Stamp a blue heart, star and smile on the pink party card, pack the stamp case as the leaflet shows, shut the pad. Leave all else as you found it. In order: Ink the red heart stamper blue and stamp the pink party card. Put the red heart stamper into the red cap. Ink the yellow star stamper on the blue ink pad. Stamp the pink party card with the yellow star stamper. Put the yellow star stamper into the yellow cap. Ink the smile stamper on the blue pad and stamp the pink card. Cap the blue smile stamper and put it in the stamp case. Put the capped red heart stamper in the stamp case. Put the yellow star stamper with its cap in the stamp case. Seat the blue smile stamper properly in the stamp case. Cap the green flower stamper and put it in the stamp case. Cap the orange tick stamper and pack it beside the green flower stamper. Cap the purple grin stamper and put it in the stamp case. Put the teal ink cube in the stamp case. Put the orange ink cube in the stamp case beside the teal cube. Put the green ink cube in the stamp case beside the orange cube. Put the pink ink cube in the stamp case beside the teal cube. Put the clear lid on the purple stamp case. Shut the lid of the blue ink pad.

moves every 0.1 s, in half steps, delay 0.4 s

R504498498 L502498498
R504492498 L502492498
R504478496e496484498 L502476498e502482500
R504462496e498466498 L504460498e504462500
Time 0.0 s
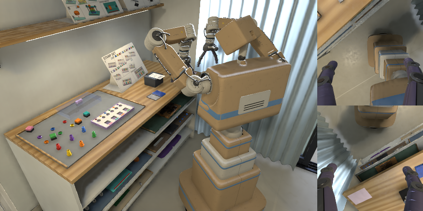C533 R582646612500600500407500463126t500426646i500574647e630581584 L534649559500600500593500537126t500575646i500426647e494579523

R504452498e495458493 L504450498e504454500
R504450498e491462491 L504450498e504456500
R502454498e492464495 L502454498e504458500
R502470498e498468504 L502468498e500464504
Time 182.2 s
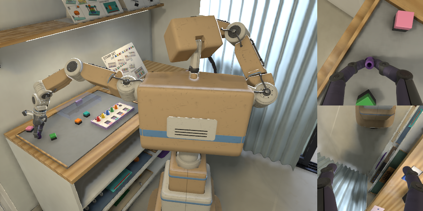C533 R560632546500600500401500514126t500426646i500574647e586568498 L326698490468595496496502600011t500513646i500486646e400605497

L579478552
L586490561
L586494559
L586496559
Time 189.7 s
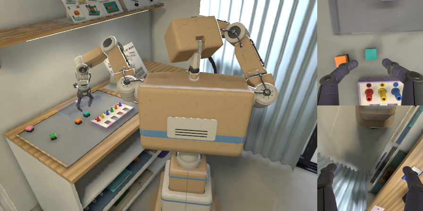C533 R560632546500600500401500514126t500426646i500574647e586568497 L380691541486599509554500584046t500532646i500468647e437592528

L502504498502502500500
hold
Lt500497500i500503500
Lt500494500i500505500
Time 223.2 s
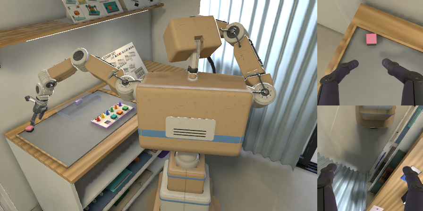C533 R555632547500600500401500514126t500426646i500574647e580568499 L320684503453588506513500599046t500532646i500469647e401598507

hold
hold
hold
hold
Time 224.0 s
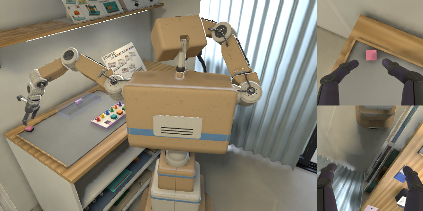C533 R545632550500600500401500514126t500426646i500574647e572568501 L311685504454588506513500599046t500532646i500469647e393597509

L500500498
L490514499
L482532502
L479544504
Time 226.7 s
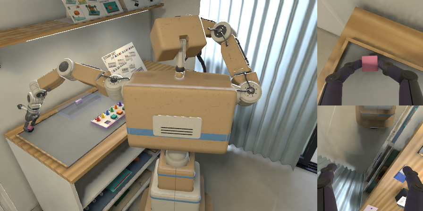C533 R545632550500600500401500514126t500426646i500574647e572568501 L306699506454588506514500599024t500520646i500480646e387608504

L508452497500498500500
L530446499500490500500
L556454500500480500500
L576470500500470500500e555456556
L591484499500464500500e561460555
L599492498500464500500
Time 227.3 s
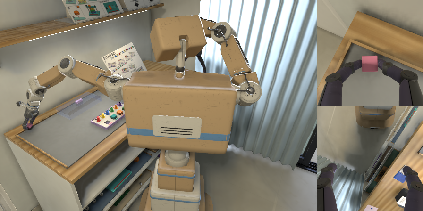C533 R545632550500600500401500514126t500426646i500574647e572568501 L308692505453588505511500599024t500520646i500480646e391603508

L601494498498462498500
L599494500498462498500
L600494500500462498500
L598494502498462498500
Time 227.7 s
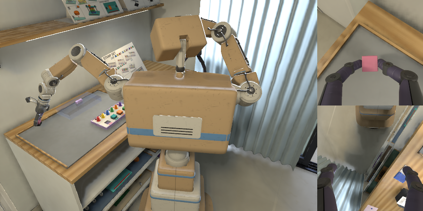C533 R546632550500600500401500514126t500426646i500574647e572568501 L327688505453588494486499599024t500520646i500480646e405593520

L600494504498462498500e570480525
L596494504498464500500e563480517
L598494506500462500500e567482515
L598494504500462498500
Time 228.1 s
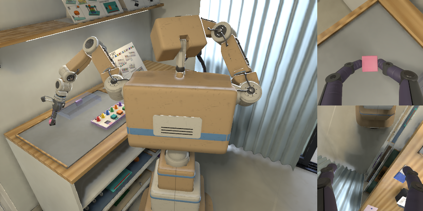C533 R545632550500600500401500514126t500426646i500574647e572568501 L348687506457588481459499591024t500520646i500480646e421588528

L599494498498462498500
L595494494498464498500
L593494492500464498500
L575494490500470498500e531484495
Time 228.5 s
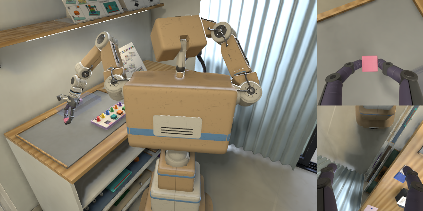C533 R546632550500600500401500514126t500426646i500574647e572568501 L372685507464588469433499575024t500520646i500480646e435583531

L553494491498478498500e517486494
L529496495
hold
hold
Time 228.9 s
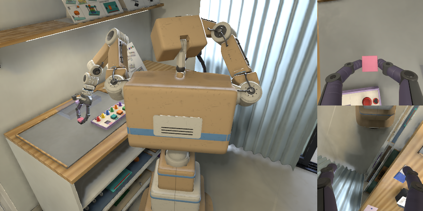C533 R546632550500600500401500514126t500426646i500574647e572568501 L390685505473588462418499557024t500520646i500480646e446579531

hold
hold
B501499500
B505493500
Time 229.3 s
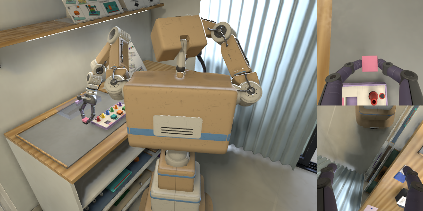C533 R545632550500600500401500514126t500426646i500574647e571568501 L392685505475588460416500554024t500520646i500480646e447578530

B514481500
B522470501
B528463501
B530460500
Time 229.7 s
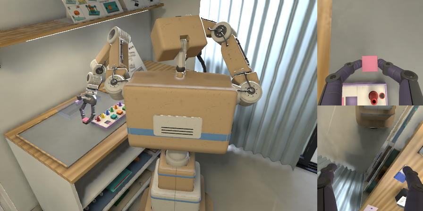C533 R547632551501600500401501514126t500426646i500574647e573568502 L394685506475588460416501554024t500520646i500480646e449578531

B527463500
B521471501
B513484501
hold
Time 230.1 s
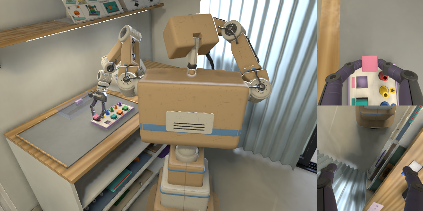C533 R564633560500600499401500514126t500426646i500574647e590568511 L410684515474588460416500554024t500520646i500480646e466578540

hold
hold
hold
hold
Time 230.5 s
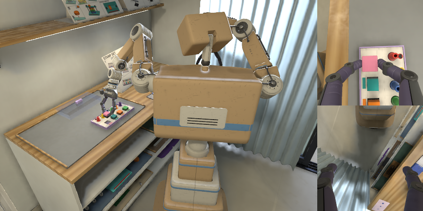C533 R572632565500600500401500513126t500426646i500574647e598568516 L419684519475588460416500554024t500520646i500480646e473578545

hold
hold
hold
L500514496514500503500
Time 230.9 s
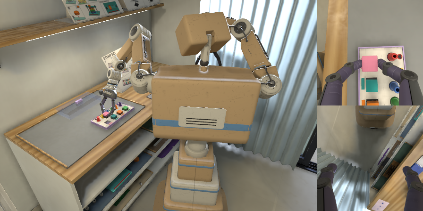C533 R572632565500600500401500513126t500426646i500574647e598568516 L418685519475588460416500554024t500520646i500480646e474578545

L501530494523500506500
L503534494524500504500
L503532494518500504500
L500522496
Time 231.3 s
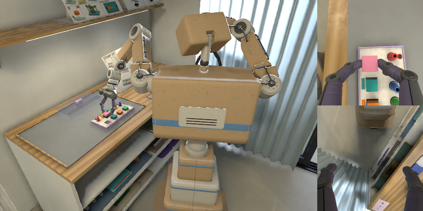C533 R572632565500600500401500513126t500426646i500574647e598568516 L418687519474590466416496554024t500520646i500480646e473578545

L500512498
L502506496
hold
L503498494498500500500
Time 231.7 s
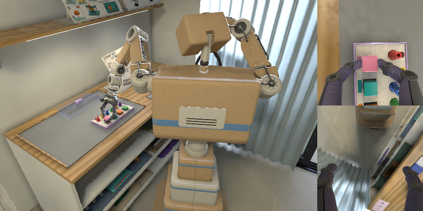C533 R572632564500600500401500513126t500426646i500574647e598568516 L418693519471592475416489553024t500520646i500480646e469582547

L502498496492500499500
L500500500486500497500e515520512
L500502502482500496500e520532516
L500504502482500496500e518534516
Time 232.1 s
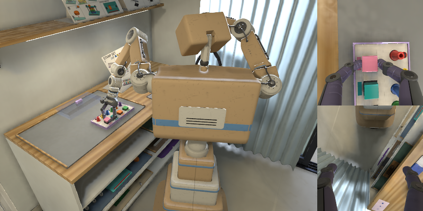C533 R572632564500600500401500513126t500426646i500574647e598568516 L418695518472592474416490553024t500520646i500480646e468583547

L502506502486500497500e515532514
L502508502
L500508500e507524509
L500504498500500500500
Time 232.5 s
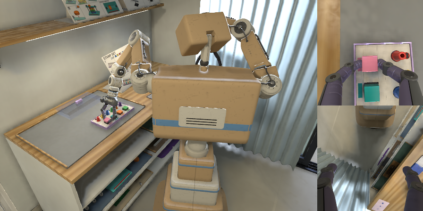C533 R572632565500600500401500513126t500426646i500574647e598568516 L418696519474589463416498554024t500520646i500480646e472589550

L502502498
hold
hold
L500498498
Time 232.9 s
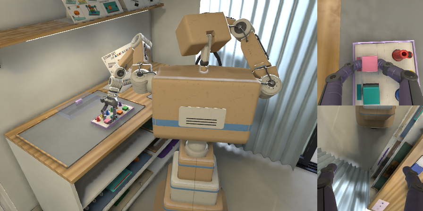C533 R572632564500600500401500513126t500426646i500574647e598568516 L418697519475588460416500554024t500520646i500480646e474593552

hold
hold
hold
L502496498
hold
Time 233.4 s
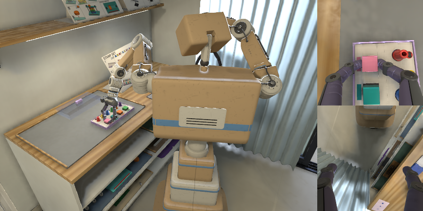C533 R572632564500600500401500513126t500426646i500574647e598568516 L418697519475588461416500554024t500520646i500480646e474593552

hold
hold
Lt500489496i500517494
Lt500497499i500505499
Lt500501500i500499500
Lt500503500i500497500
Lt500503500i500497500
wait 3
L500496498
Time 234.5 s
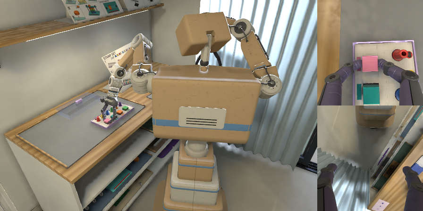C533 R572632564500600500401500513126t500426646i500574647e598568516 L418697519475588461416500554030t500524646i500477646e474593552

L502486498
L502474498i500499500
L498464500t500501500
L491460505500504500500t500502500i500498500
L482466514500516498500t500502500i500498500
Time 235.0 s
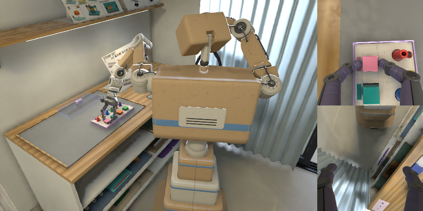C533 R572632565500600500401500513126t500426646i500574647e598568516 L418696519475588461416500554032t500525646i500476646e474592551

L472476521500528498500t500503500i500497500
L465484527500534496500
L461488530500536496500t500503500i500497500
L459488530502536498500
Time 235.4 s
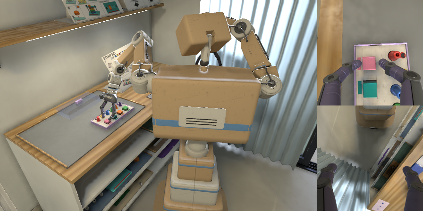C533 R572632564500600500401500513126t500426646i500574647e598568516 L416690520474588462418500557034t500526646i500475647e476587549

L460490532502536498500t500503500i500497500
L460490532500534496500
L461488530500536496500t500503500i500497500e474498497
L461488530502536496500e474496495
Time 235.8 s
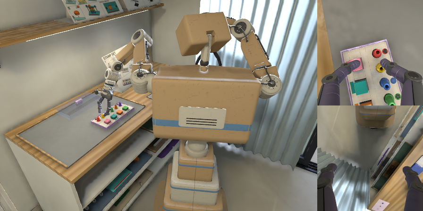C533 R572632565500600500401500513126t500426646i500574647e598568516 L408687527468589469435502576040t500529646i500472647e474587549

L462490532502534498500t500503500i500497500e474498495
L462490532502534498500e472502497
L460488532502536496500t500503500i500497500
L460488532502536496500
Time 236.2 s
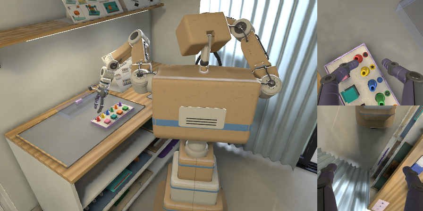C533 R572632565500600500401500513126t500426646i500574647e598568516 L399685535463591479458504590046t500532646i500469647e469587549

L460488532502534498500t500503500i500496500
L460488532502534498500i500497500
L461490530502536496500t500503500i500497500
L459488530502536496500i500498500
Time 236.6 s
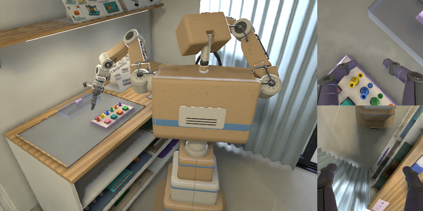C533 R572632565500600500401500513126t500426646i500574647e598568516 L389684544462592491486504599052t500535646i500466647e462587548

L459488532502536496500t500503500i500497500
L460488532502536496500
L460490532502534496500t500503500i500497500
L460488532502534496500
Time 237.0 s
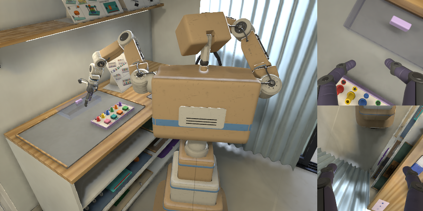C533 R572632565500600500401500513126t500426646i500574647e598568516 L380682552464593502513503599058t500538646i500463647e453588546

L461488530502534496500t500502500i500497500
L463488528502532498500
L472490521502526498500
L485492510
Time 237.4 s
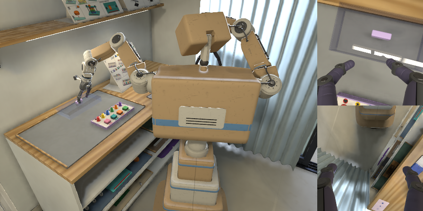C533 R572632565500600500401500513126t500426646i500574647e598568516 L371680560469594511539502592064t500541646i500460647e443590541

L496494502502504500500
L502496498
hold
hold
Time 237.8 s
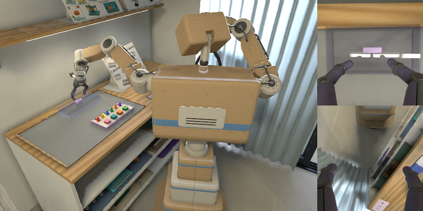C533 R572632565500600500401500513126t500426646i500574647e598568516 L364679565473595517555501584067t500542646i500459647e434593537

L502498498
L496510504
L487526511502498500500
L485538512
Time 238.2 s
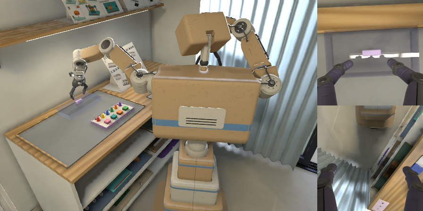C533 R572632565500600500401500513126t500426646i500574647e598568516 L364679565473595517555500583067t500542646i500458647e433593536

L489540509502498500500
L496532504
L502522500
L504510498
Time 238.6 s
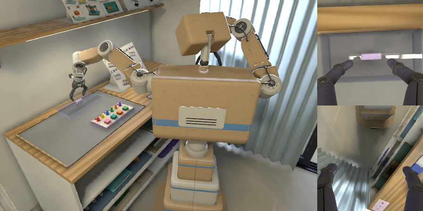C533 R572632565500600500401500513126t500426646i500574647e598568516 L362685567473595518555500584067t500542646i500458647e430599536

L502500496
hold
Lt500495500i500505500
hold
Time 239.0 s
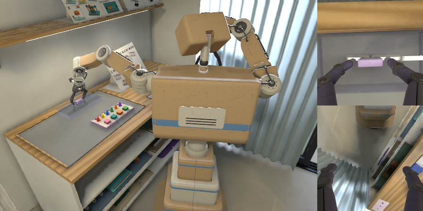C533 R572632565500600500401500513126t500426646i500574647e599568516 L361691568473595518554500584067t500542646i500458647e428603535

Lt500495500i500505500
Lt500495500i500505500
Lt500495500i500505500
Lt500495500i500505500
Lt500495500i500505500
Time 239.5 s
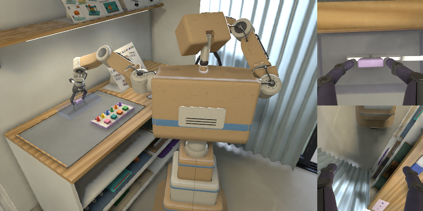C533 R572632565500600500401500513126t500426646i500574647e598568516 L361691568473595518554499584059t500538646i500462647e428603535

Lt500501500i500505500
Li500505500
Lt500494499i500508498
Lt500486497i500517495
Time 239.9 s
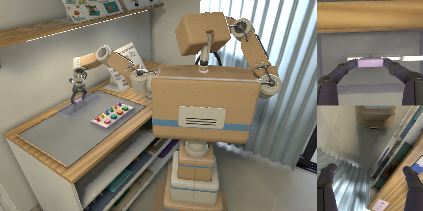C533 R572632565500600500401500513126t500426646i500574647e598568516 L361691568473595518554499584049t500533646i500467647e428603535

Lt500481495i500524492
hold
Lt500482495i500525492
hold
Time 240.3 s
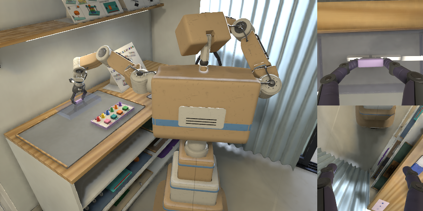C533 R572632565500600500401500513126t500426646i500574647e598568516 L361691568473595518554499584045t500532646i500470646e428603535

hold
hold
hold
L504494496
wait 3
L502474496
L507452495
L525440489e527452507
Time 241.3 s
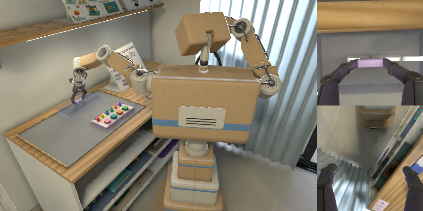C533 R572632565500600500401500513126t500426646i500574647e598568516 L361691568473595518554499584044t500531646i500470646e429603536

L546440479e545442515
L572458467e566448527
L589480459e579458532
L597492456498500500500e581468531
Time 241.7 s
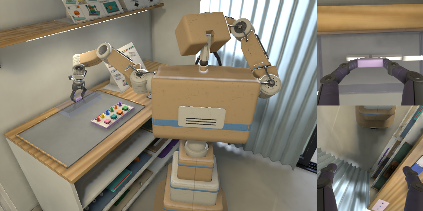C533 R572632565500600500401500513126t500426646i500574647e598568516 L364682567473594518554499584044t500531646i500470646e432596536

L599496454e580474524
L601496452
L599494454
L601494458
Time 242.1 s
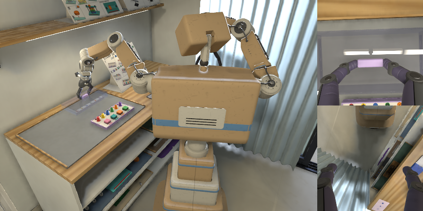C533 R572632565500600500401500513126t500426646i500574647e598568516 L383678558472594519554499584044t500531646i500470646e448586542

L603496460
L597496458e569482497
L589496455e561482492
L572496461e549488493
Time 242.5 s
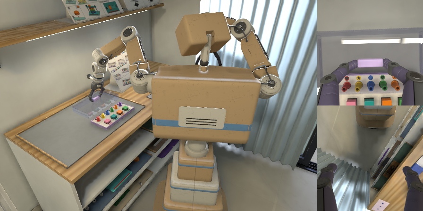C533 R572632564500600500401500513126t500426646i500574647e598568516 L402677550472594518554500584044t500531646i500470646e466581545

L551496471
L526498485
hold
hold
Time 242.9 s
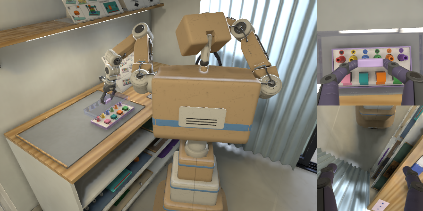C533 R572632564500600500401500513126t500426646i500574647e598568516 L420677542472594518554500584044t500531646i500470646e480577544

hold
hold
hold
hold
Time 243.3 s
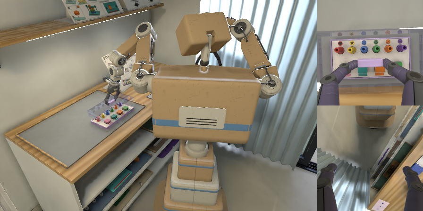C533 R572632564500600500401500513126t500426646i500574647e598568516 L423677540473595518554500584044t500531646i500470646e482577544

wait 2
L494508497499500492500
L488518497499500486500
L490522497499500490500
L498522498500500496500
